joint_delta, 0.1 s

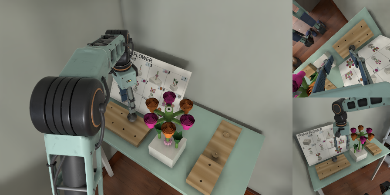R joints -25 21 6 89 -2 71 56, 459 247 238, -2 0 -100, 42 91 -1, 65. Torso joints 230. Base. Camera 84 -157 842, 53 43 -73, 58 -81 -6

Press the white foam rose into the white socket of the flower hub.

R487573499475492445512496 B500500500
